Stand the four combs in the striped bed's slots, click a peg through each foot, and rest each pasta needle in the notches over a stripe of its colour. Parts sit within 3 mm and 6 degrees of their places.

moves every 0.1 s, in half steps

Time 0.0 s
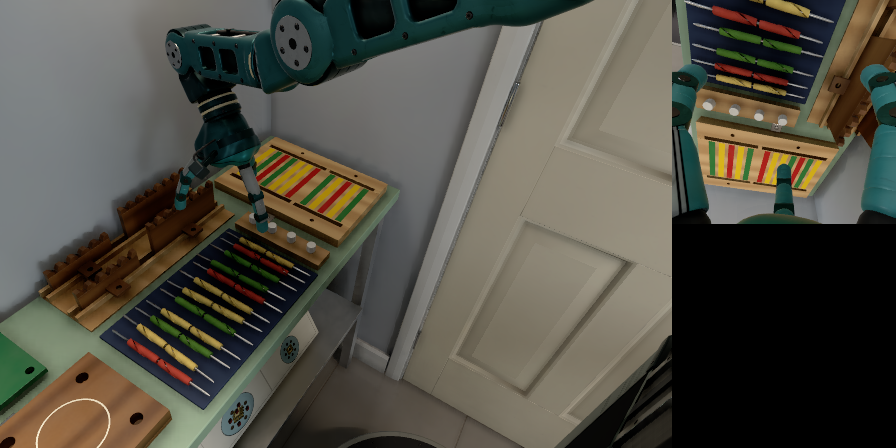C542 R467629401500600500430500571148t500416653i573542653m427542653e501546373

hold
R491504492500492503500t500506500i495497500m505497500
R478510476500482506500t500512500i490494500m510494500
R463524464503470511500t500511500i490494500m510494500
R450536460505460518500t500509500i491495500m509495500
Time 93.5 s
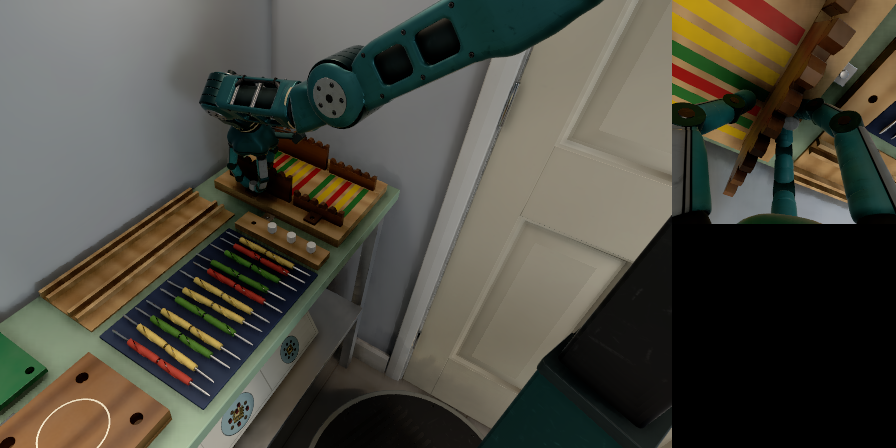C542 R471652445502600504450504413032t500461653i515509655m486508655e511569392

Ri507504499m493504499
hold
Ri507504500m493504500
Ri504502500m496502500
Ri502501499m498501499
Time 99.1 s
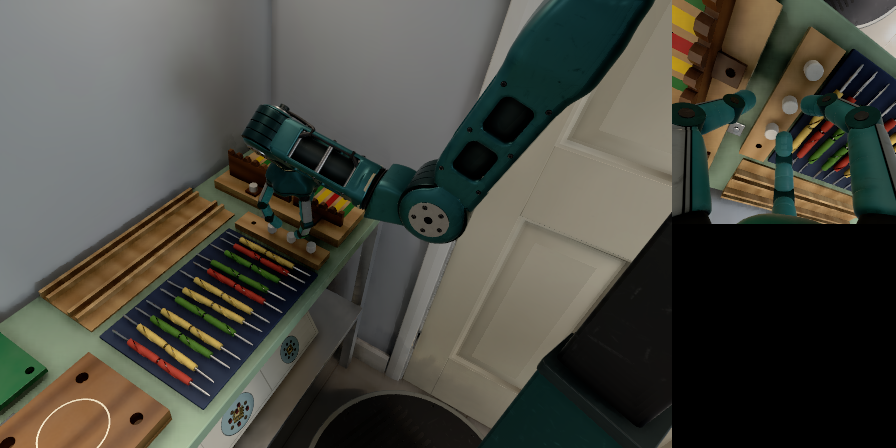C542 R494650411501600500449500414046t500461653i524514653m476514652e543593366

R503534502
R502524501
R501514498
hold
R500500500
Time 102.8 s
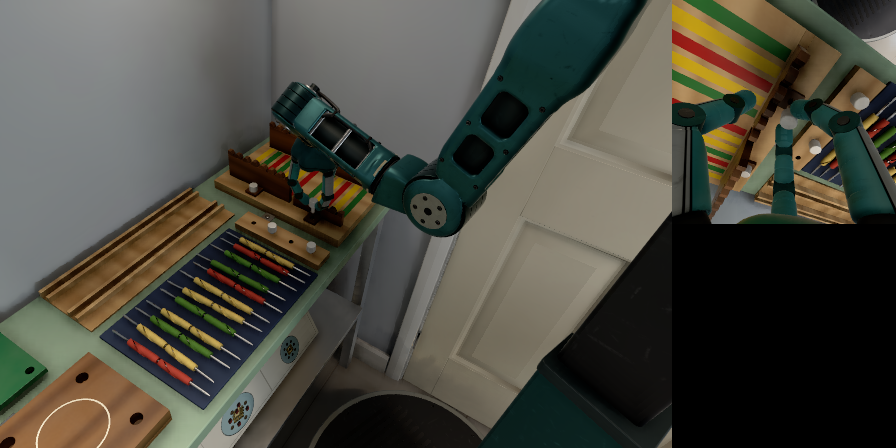C542 R504646426502600503450503414031t500461653i514508655m485509655e545593369

hold
hold
hold
R501504498
R501508498
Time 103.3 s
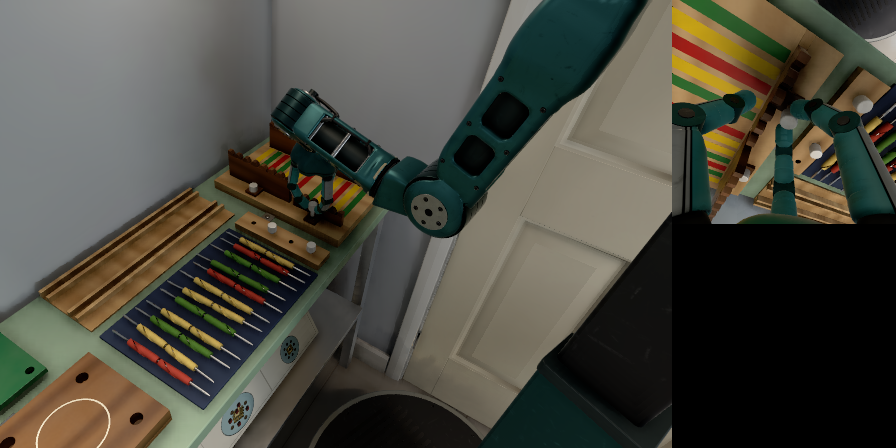C542 R503647426502600503450504414031t500461653i514508655m485509655e546593369

R501510498
R501508498
R500508500
R500508500
hold
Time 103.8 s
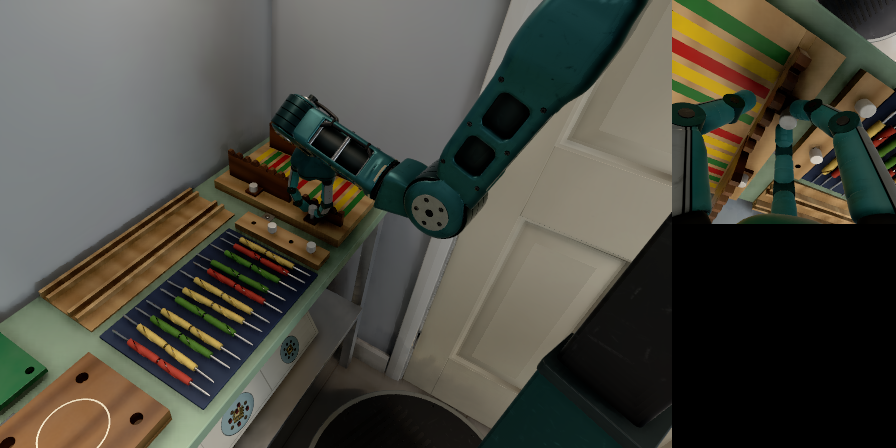C542 R504650426502600503450504414031t500461653i514508655m485509655e546593369

hold
hold
R500506500
R500512500
R500514500
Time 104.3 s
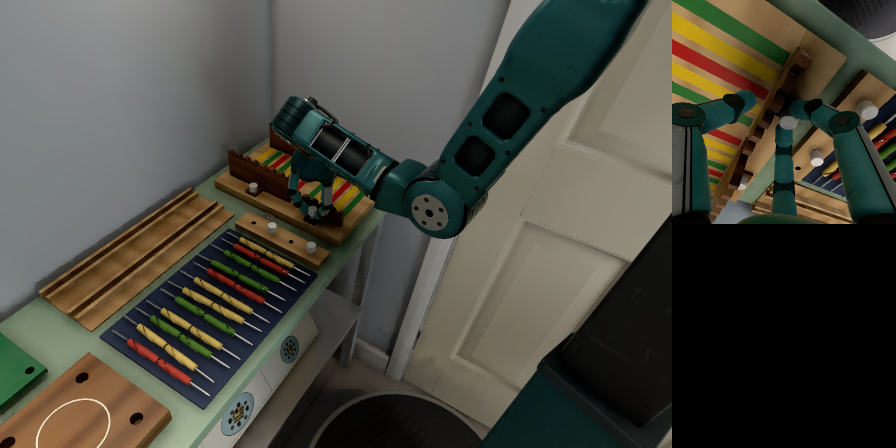C542 R504651426502600503449504414031t500461653i514508655m485509655e546593369

R501514498
R501510498
R501508498
hold
hold
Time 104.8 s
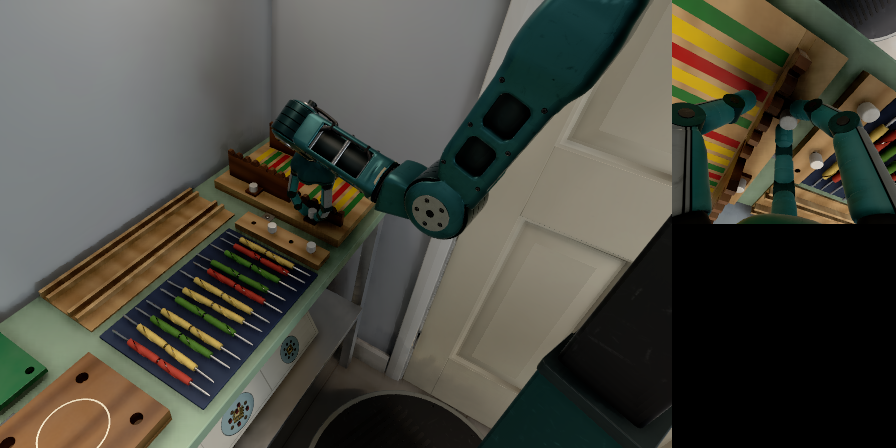C542 R504652426502600503450504414031t500461653i514508655m485509655e546593368

Ri507504500m493504500
Ri507504499m493504499
hold
Ri508505500m493504499
Ri505503500m492505500
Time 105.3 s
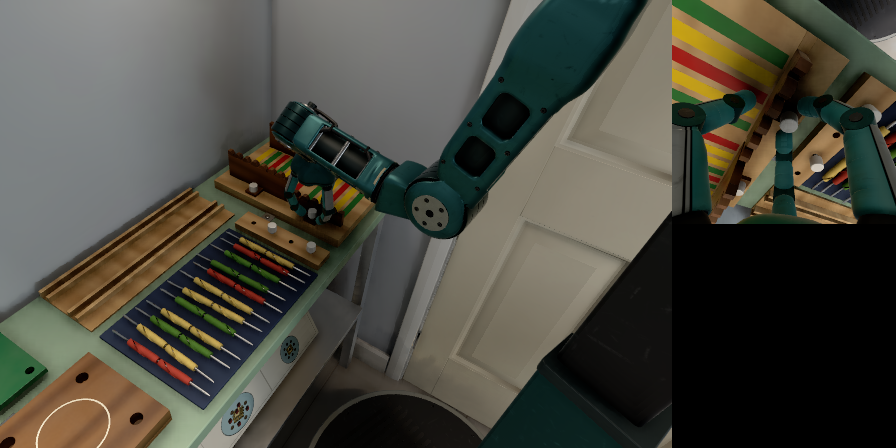C542 R504653426502600503450504414044t500461653i522513654m477513653e546593368

Ri503502499m492505499
Rm491505499
Ri500500499
hold
Rm498501500
hold
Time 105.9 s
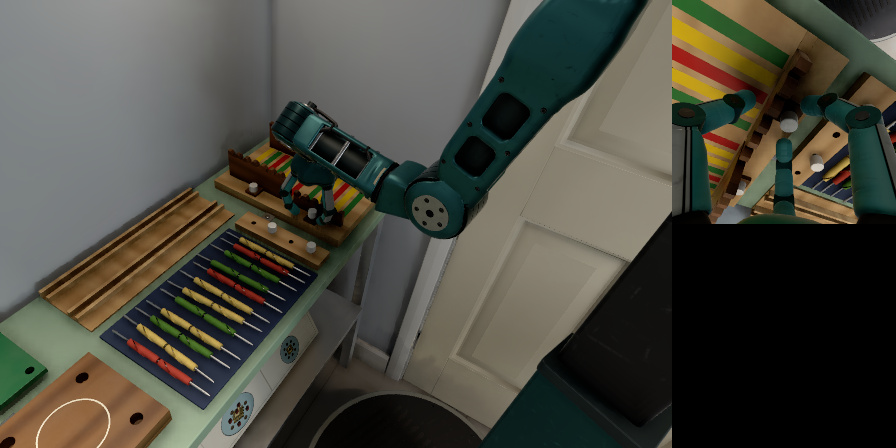C542 R504652426502600503450504414053t500461653i524514653m467519653e546593368

hold
R500486500
R502474501
R511472498
R524480495
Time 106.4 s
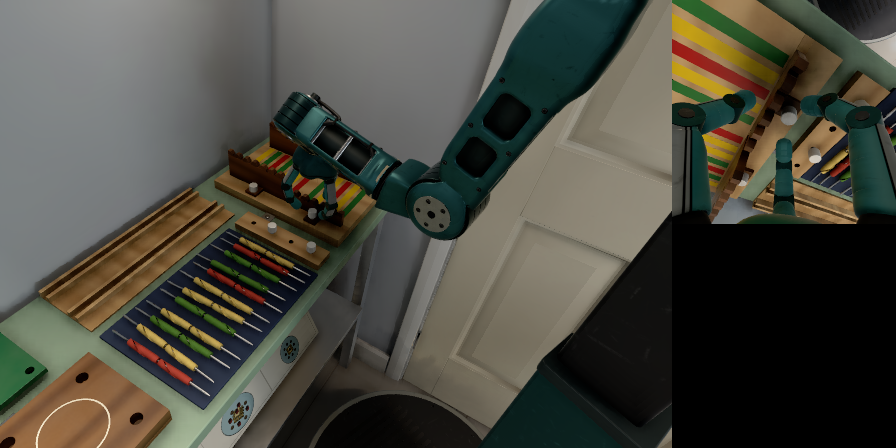C542 R504648426502600503450504414053t500461653i524514653m467519653e547593368

R533488493
R536496492
R529506495
R517512498
R507516500
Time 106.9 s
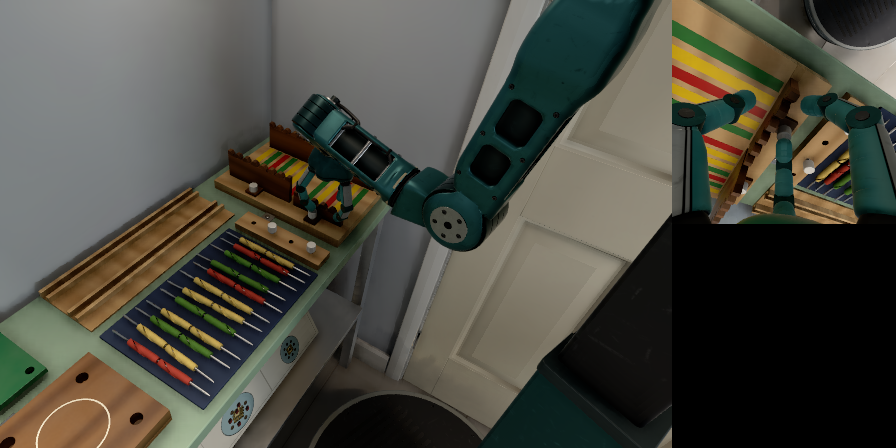C542 R512648424502600503450504414053t500461653i524514653m467519652e552594365

R503518500501500498500
R503522500m498501501
R503524500m496502502
R502522501m496503503
R504522501m496502503
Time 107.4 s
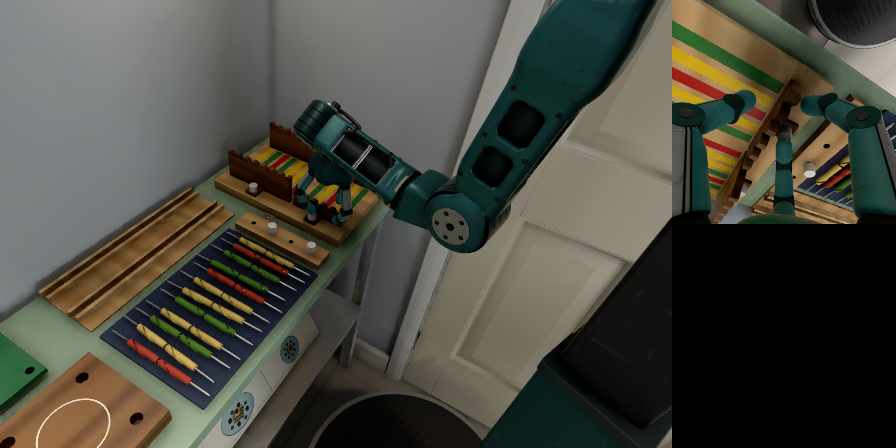C542 R511650424500600504450504414052t500461653i524514653m468518651e552594364

R504522501m497502503
R504520501
R504510501m497501503
R506498499
R504488501
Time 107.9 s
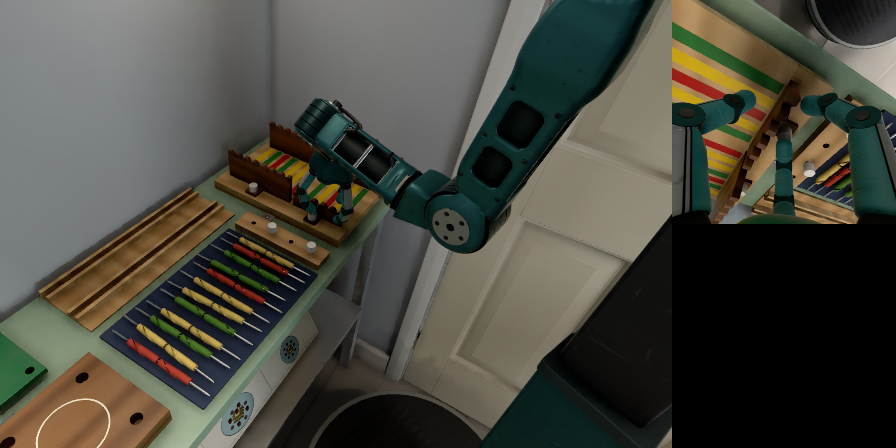C542 R512649424501600504450504414053t500461653i524514653m467519653e553595364

R502480501m496502503
R500472500m498501501
R500470497m501500499
R500472497
R498478499
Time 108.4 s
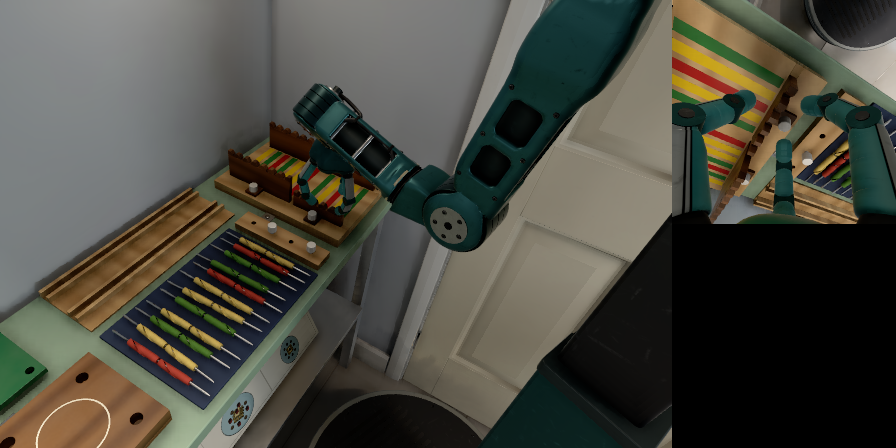C542 R512643424502600504450505414054t500461653i524514653m466520653e552595365

hold
R499496502
hold
hold
hold
Rt500494502i507504502m495503501
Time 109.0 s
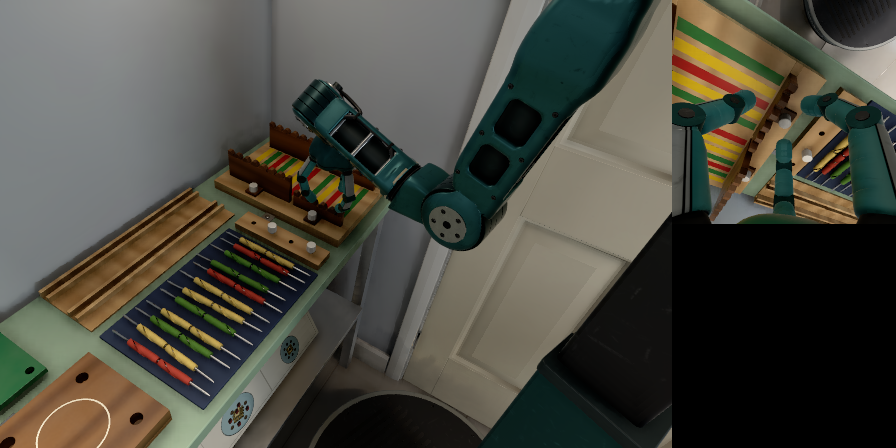C542 R512642424503600504450505414054t500461653i524514653m466520653e552594365

Rt500483503i523513505m482510503
Rt500468502i539522502m469518501
Rt500465499i541524498m467519498
Rt500473497i529517495
Rt500485497
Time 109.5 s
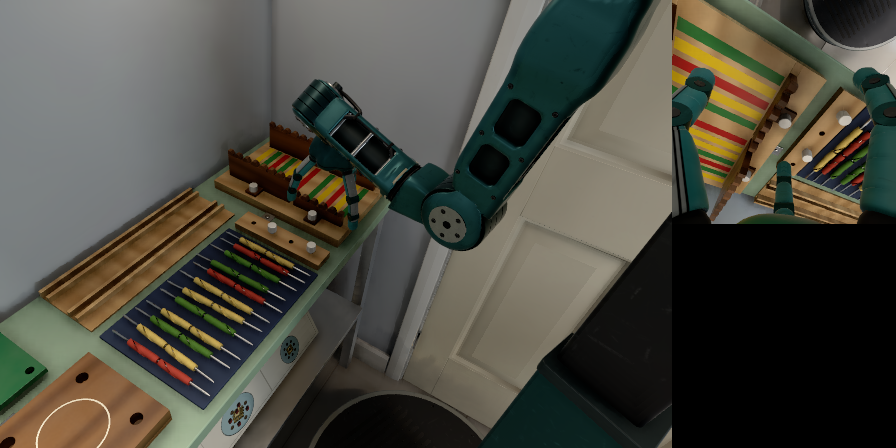C542 R512642424503600504450505414141t500422654i568539655m431540654e552594365

Rt500493498
hold
hold
R492494501501508508500t500506500i498499500m502499500
R482486504504518518500t500514500i493496500m507496500
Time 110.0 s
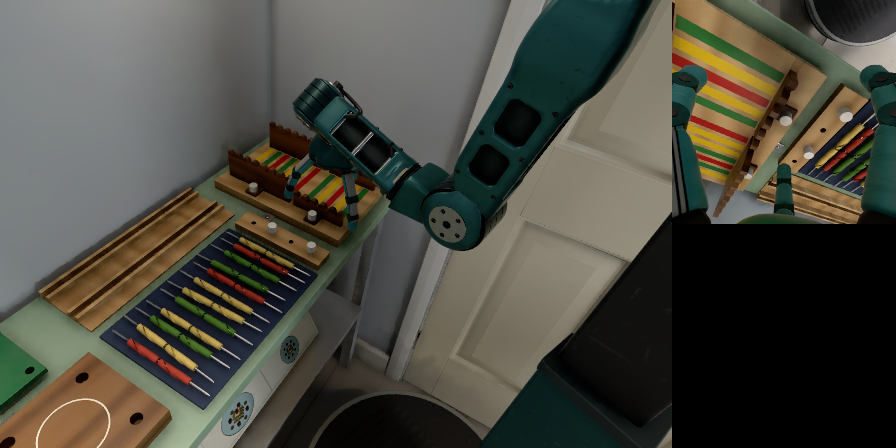C542 R511641424501600504448504415148t500416652i572542653m428541653e552594365

R470486507507530528500i490494500m510494500
R460488507508540536500t500509500i491495500m509495500
R456490509507548540500t500506500i491495499m509495499
R453488509506554545500i491495499m509495499
R454488511505556546500t500505500i491495500m509495500
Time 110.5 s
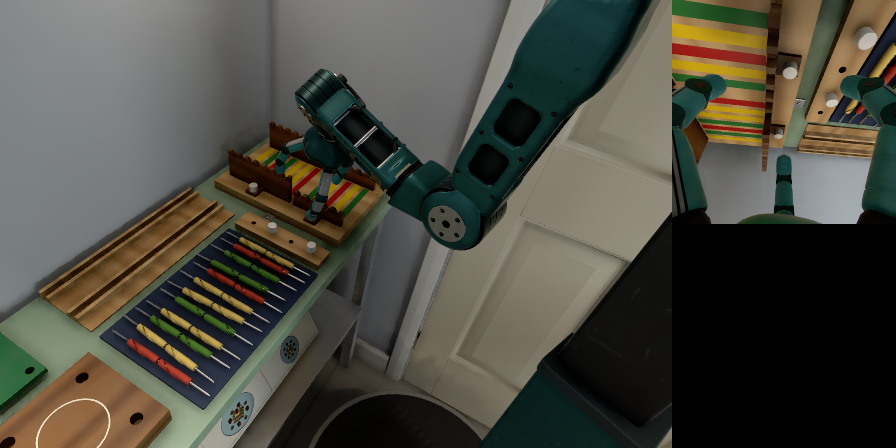C542 R499638427470594517420485443114t500433653i556532652m444532652e551594365

R456488509505558546500t500506500i489494500m511494500
R458488506503558545500t500507500i489494500m511494500
R457486500499558544500t500508500i490494500m510494500
R462492494495560544500t500508500i490494499m511494499
R470498490490560540500t500508500i490494494m510494494
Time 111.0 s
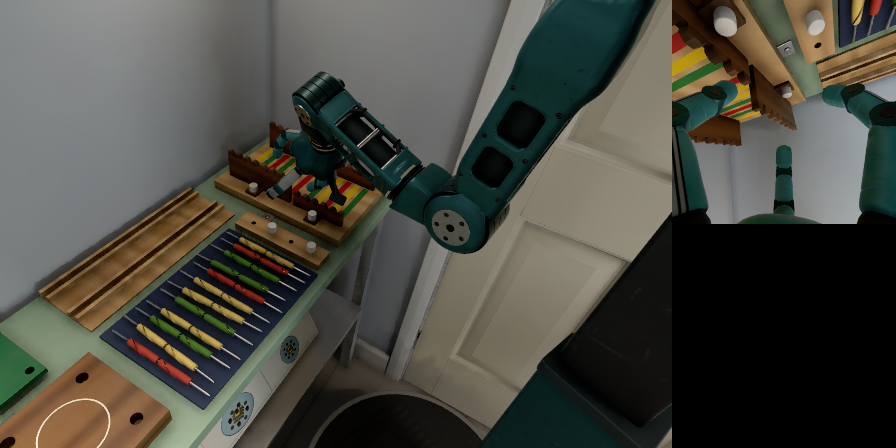C542 R489635428451579536413454483086t500443653i542525652m458524652e552595364

R481506486487562538500t500508500i490494491m510494490
R489508484482562534500t500509500i494497493m505497493
R499512482480564530500t500512494i496497493m504498493
R503514480478564526500t500512491
R506518475476566522500t500509493i498499498m502499498
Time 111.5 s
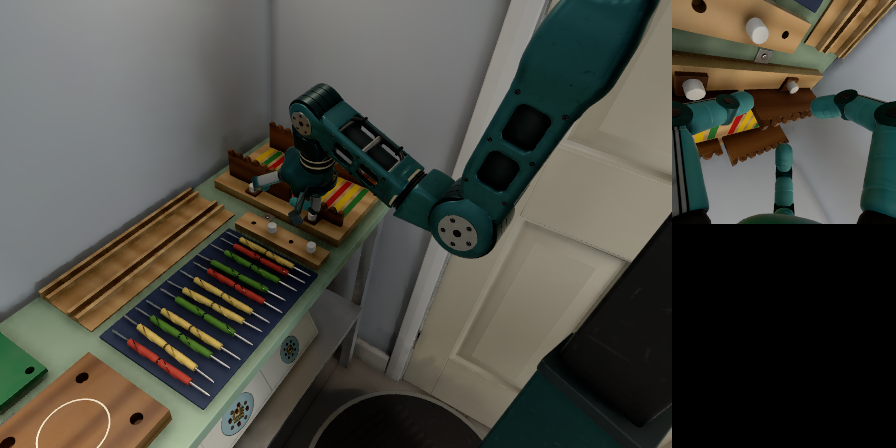C542 R487637424455572552435433536058t500460648i531518641m469518641e554595362

R510518470476568519500t500505501i493496497m507496497
R514514465478568516500t500499501i500500499m501500500
R515512464478568516500t500501495i501501500m499501500
R516510462478568513500t500503496i498499499m502499499
R519508462476568512500t500500498i502501501m498501501
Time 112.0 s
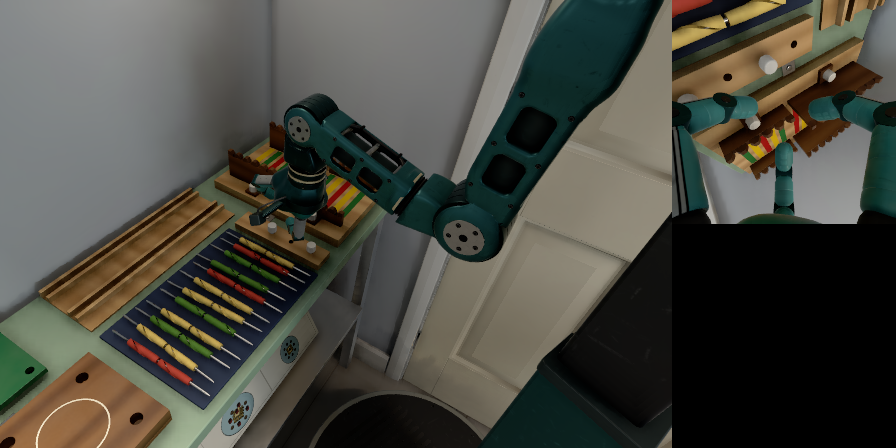C542 R491641415478579558480438576052t500465642i529517640m471517640e555595361

R521506466476568509500t500500498
R523504467474568508500
R521504468472568507500
R523506470471566505500
R520506473473562502500
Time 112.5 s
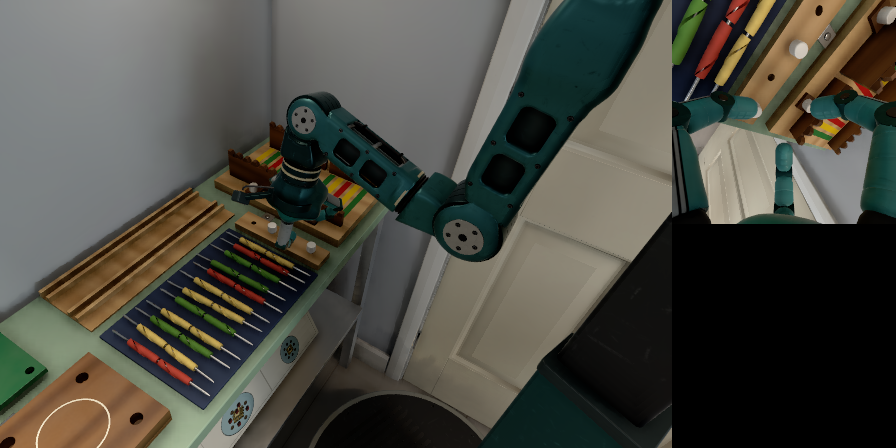C542 R497643405506591541538460584054t500465641i531518641m470517641e555595361

R518508476474554501500
R512514481480540500500
R510518487484528501500
R506512492492516501500
R502504497497506500500
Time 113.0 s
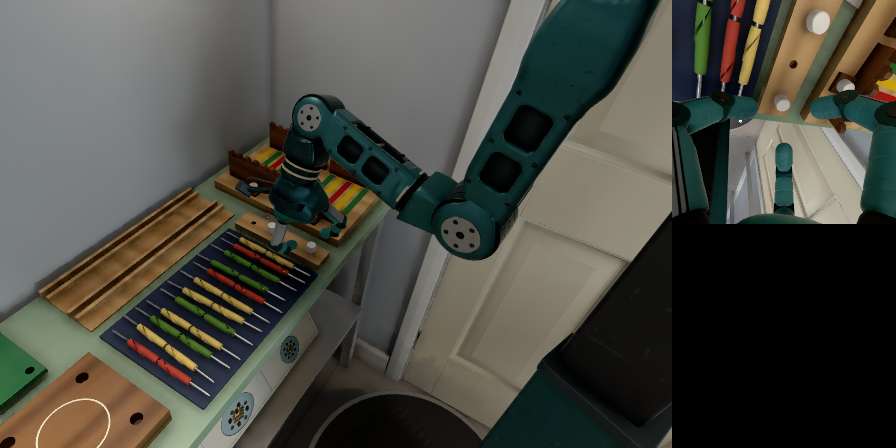C542 R500646401515596525560471574054t500465641i531518641m470517641e555595361

hold
hold
Ri494496503m506496503
hold
Ri494496503m506496503
Ri494496502m506496502
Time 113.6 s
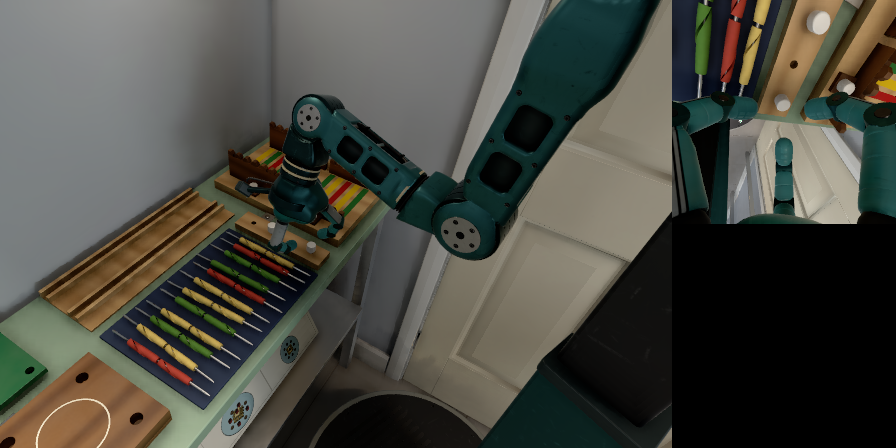C542 R500646401515596525560471575046t500465640i525515644m475514644e555595361

Ri494496502m506496502
Ri494496502m506496502
Ri496498502m503498502
Ri499499503m500500503
Ri501501503m498501503
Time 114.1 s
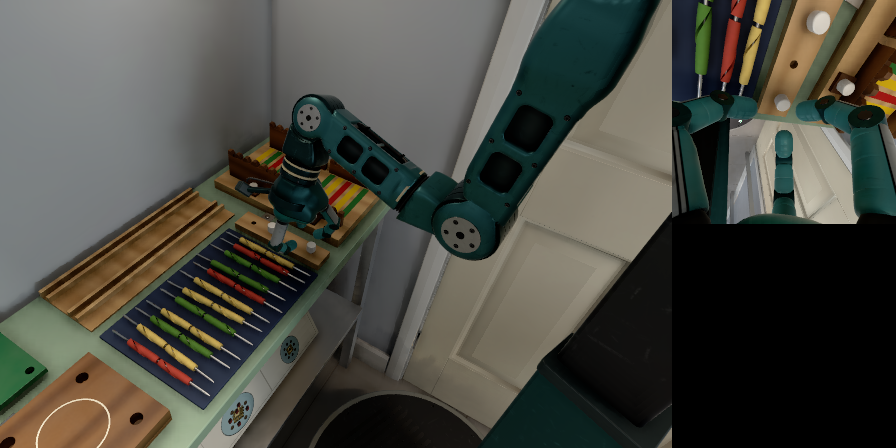C542 R500646401515596525560471575036t500465640i519511647m481511647e555595361

Ri503502503m497502503
Ri504502504m497502504
Rm497502503
R500502500i502501502
R504514501
